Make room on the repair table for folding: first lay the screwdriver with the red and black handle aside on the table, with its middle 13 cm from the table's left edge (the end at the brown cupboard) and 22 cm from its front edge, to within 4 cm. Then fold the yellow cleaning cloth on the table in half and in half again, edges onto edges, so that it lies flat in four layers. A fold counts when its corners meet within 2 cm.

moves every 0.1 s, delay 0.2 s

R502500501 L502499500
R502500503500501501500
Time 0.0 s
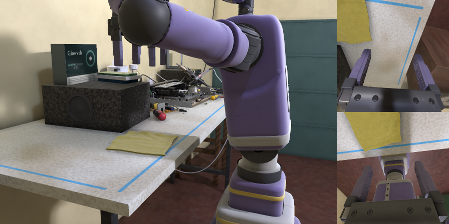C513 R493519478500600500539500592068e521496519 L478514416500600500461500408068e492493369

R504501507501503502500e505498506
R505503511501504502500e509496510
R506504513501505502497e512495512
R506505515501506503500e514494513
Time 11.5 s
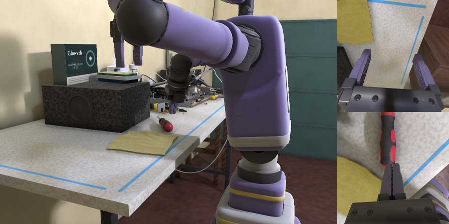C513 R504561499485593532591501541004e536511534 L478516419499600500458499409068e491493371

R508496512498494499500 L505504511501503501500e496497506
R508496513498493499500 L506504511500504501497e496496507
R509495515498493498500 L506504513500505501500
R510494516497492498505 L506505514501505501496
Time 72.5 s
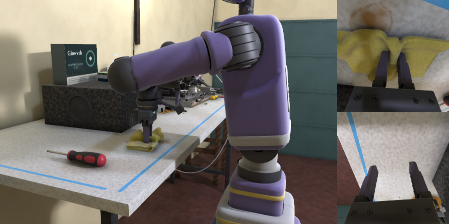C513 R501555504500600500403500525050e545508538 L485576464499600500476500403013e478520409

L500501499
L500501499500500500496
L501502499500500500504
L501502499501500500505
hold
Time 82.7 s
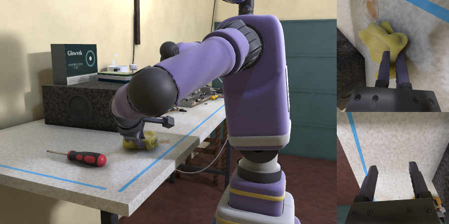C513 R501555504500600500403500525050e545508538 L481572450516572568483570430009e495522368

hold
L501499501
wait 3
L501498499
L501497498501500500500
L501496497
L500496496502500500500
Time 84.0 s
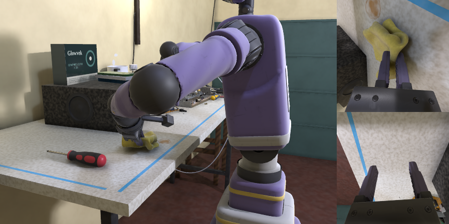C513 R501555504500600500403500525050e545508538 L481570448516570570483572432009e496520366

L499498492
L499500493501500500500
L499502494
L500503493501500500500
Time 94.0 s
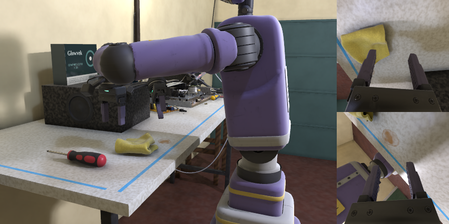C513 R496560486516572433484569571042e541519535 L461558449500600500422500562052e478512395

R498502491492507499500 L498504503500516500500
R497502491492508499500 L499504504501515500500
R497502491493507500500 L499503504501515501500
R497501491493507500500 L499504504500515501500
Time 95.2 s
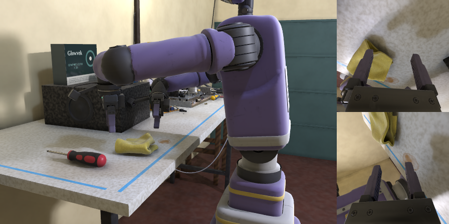C513 R491564475494547412503588547034e546529533 L458564455501600500476500597061e477513402

R498501493495504501500 L500503503500509500500
R498501493495504501500 L500503502501508500505
R498501494496504501500 L500502502501508500500
R499501494496504501500 L500502502500508500500
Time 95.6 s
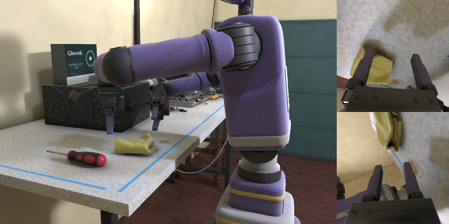C513 R489565472488540409505592539034e547532532 L458565456501600500490500600061e477514403

R499500495496503501500 L501502502500507500497
R499501495496503501503 L501502501500507500500
R499501495496503501500 L501502501500507500500
R499501495497503500496 L501502501500506500500
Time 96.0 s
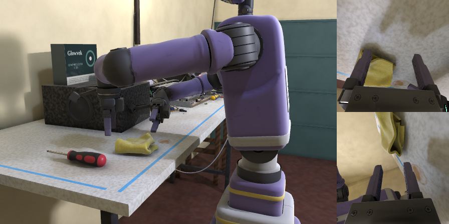C513 R488565470482534408506594533036e548535531 L458566458501600500502500600064e477515404

R499500496497502500500 L501501501500505501500
R500500496497502501500 L501501502500505501500
R500500496497502501500 L501501502500505500500
R499500496497502501500 L501502501500505500500
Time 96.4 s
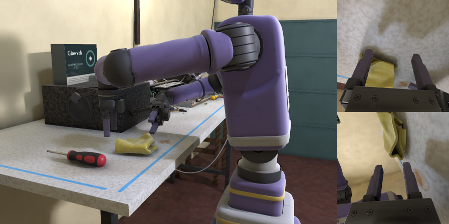C513 R487566469479529407507596528032e549537530 L458567459500600500511500599063e477515406

R499500497497502501500 L501502501501505500500
R499500497498502500500 L501501501501504500500
R500500497499502500500 L501499501500502500500
L501499500
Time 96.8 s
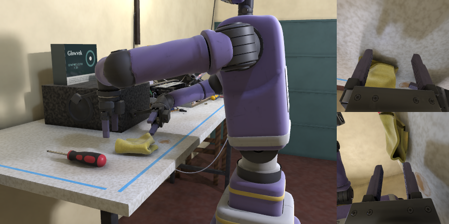C513 R486566467476525406507597524032e549539529 L457569459501600500518499598063e477516406

hold
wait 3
L501499498
hold
hold
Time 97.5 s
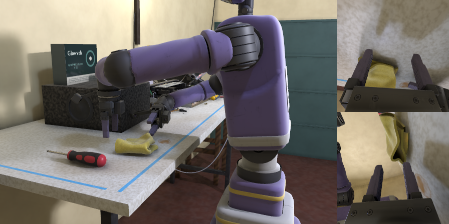C513 R486567467475525406507597524032e550539529 L457568459501600500518500598063e477516406

hold
L504495496502501500494
L508491493503501500500
L512488489505500499500
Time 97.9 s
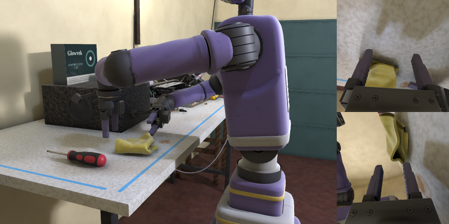C513 R486567467475524406507597524032e550539529 L458568459501600501519499598063e477515405

L515487487507500498494
L517489485509500498500
L519492485510500498494
L519499487511500498500
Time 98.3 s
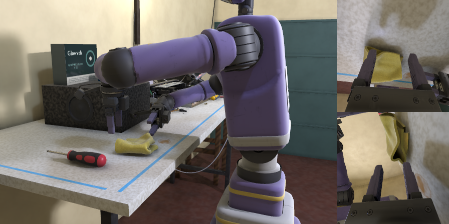C513 R486566467475524406507597524032e550539529 L464563454502599512519488598051e479514394

L519505489511500497494
L516510492509500497500
L512512495508500498494
L509512497506501498500
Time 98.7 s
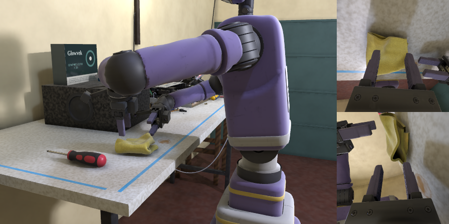C513 R486566467475525406507597524032e550539529 L471564449505596527518473594039e484516382

L507510498504501499494
L504505499502500500500
L502501500501500500494
hold
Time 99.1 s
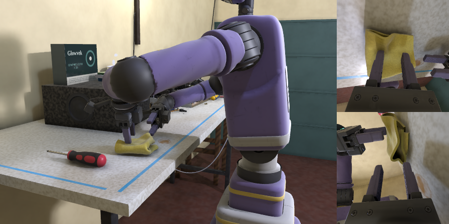C513 R486566467475525406507597524032e550539528 L474569448507594533518466592027e486518378

L501499500500500500494
hold
L501499500500500500495
hold
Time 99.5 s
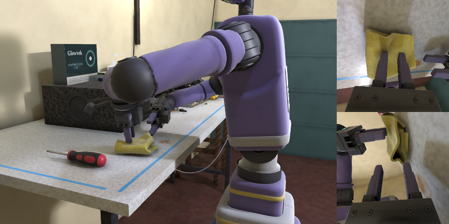C513 R486566467475525406507597524032e550539528 L474569448507594534518466592016e486518378

L502500500500500500497
hold
hold
L501501500
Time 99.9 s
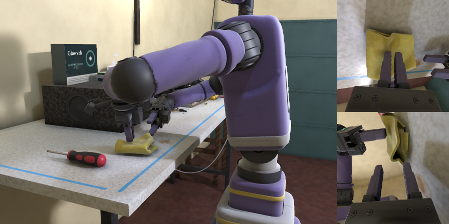C513 R486567467475525406507597524032e550539528 L474569448507594534518466592005e486518378

L502503500
L503504501
L503503501500499500504
L502503501500499500504
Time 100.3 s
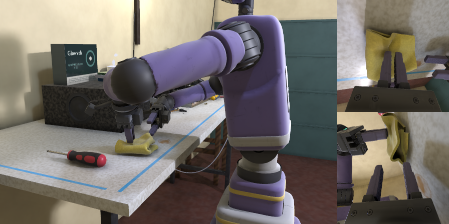C513 R486566467475525406507597524032e550539528 L474570448507594534518466592005e486519378

L502504500500500500504
L502504500
L502504501
L502504501
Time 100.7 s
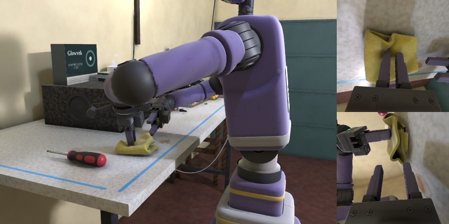C513 R486566467475525406507597524032e550539528 L475572449507594534518466592008e486520379

L503503500500500500497
L503503500
L502504501
L501499500
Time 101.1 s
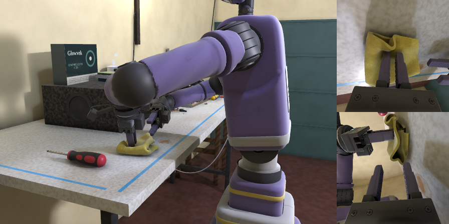C513 R486566467475525406507597524032e550539528 L475574449507594534518466592005e486521379

L501497500500500500506
hold
hold
hold
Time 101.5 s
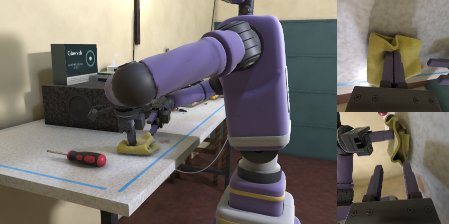C513 R486567467475525406507597524032e550539528 L475573449507594534518466592002e486521379

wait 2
R501499499
R501499498
R500499497
R500500496
R501500496
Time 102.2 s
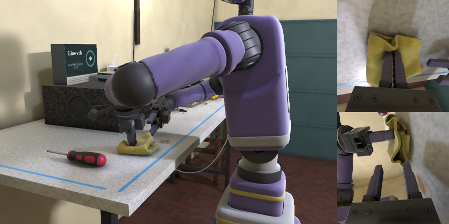C513 R486566466475525406507597524032e549539528 L475573449507594534518466592002e486521379

R501500496
R501499495
R500499494 L500500500
R500500494
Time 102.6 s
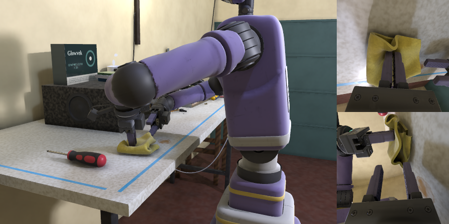C513 R486567464475525406507597524032e549540528 L475573449507594534518466592002e486521379

R500500494
R500500494499499500500
R499499495
R499499495500500501500
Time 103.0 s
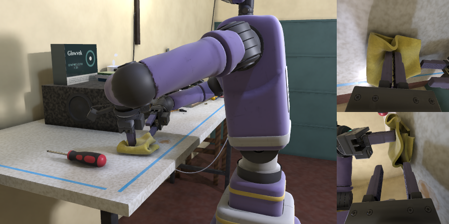C513 R486567462475524406507597523032e548541526 L475573449507594534518466592002e486521379

R500499494
R500499494
R500499495
R500499495
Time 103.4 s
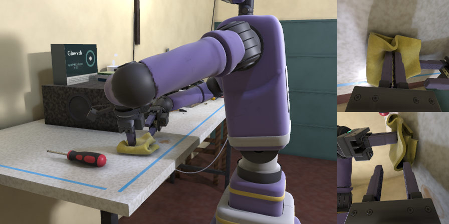C513 R485567459475524406506597523032e547541525 L475573449507594534518466592002e486521379

R500499495
R500499496
R500499497
R500499497
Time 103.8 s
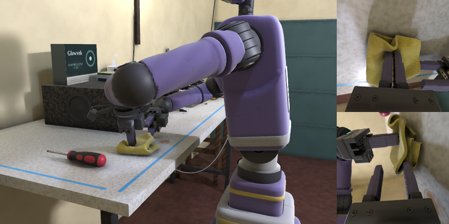C513 R484567457475524406506597523032e546542525 L475573449507594534518466592002e486521379

R501499497
R501499498
hold
hold
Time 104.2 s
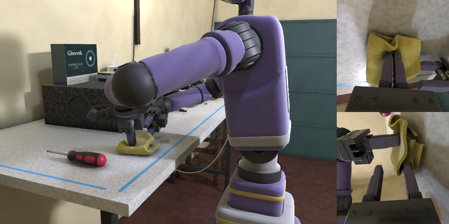C513 R484567456475524406506597523032e545542524 L475573449507594534518466592002e486521379

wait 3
R501499501
hold
hold
R500500501
R499501502
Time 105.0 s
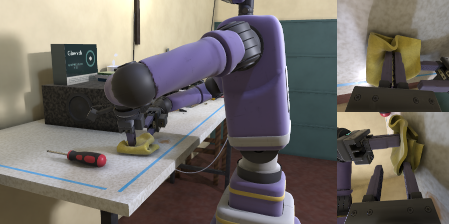C513 R484567456475524406506597523032e545542524 L475573449507594534518466592002e486521379

R498501502500501499500
R498501502
R499501501
hold
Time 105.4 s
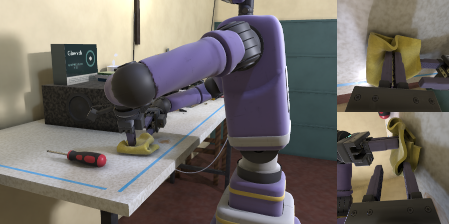C513 R483567457475524406507597523032e545542524 L475573449507594534518466592002e486521379

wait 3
R502499499
R503499499
R503499499
R504499499
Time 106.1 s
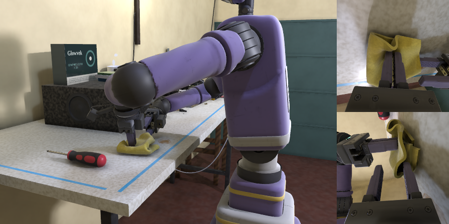C513 R483568457475524406507597523032e545542524 L475573449507594534518466592002e486521379

R504499499500499501500
R504499499
R505499498
R506499498
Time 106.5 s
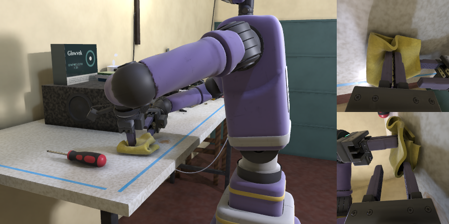C513 R484568457475524406506597523032e545542524 L475573449507594534518466592002e486521379

R506498498
R505499499
R505499499
R506499498
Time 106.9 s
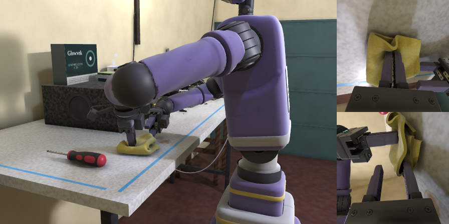C513 R486567456475524406506597523032e547542525 L475573449507594534518466592002e486521379

R506499498
R505499498
R505499498
R505499498
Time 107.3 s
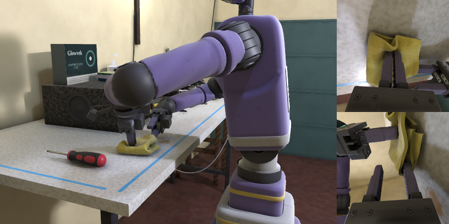C513 R488567455475524406506597523032e548542525 L475573449507594534518466592002e486521379

R504499499
R504499499
R504499499
hold
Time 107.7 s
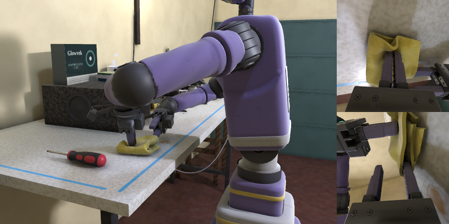C513 R489567455475524406506597523032e549542526 L475573449507594534518466592002e486521379

R503500500
hold
hold
hold
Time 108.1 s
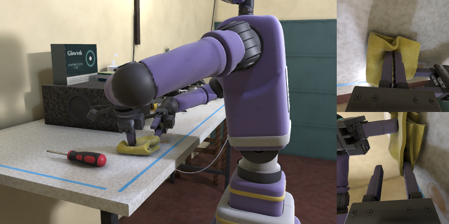C513 R490567455475524406506597523032e550542526 L475573449507594534518466592002e486521379

R501499500
R501498502
R501498503
R501499504
R501499506
R501498507
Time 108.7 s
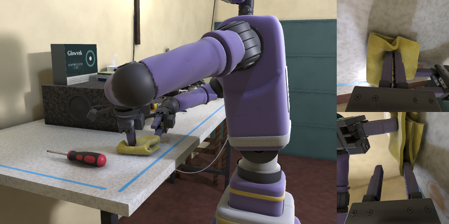C513 R490567456475524406506597523032e550542526 L475573449507594534518466592002e486521379

R500499508
R499501508
R498501508
R497500508
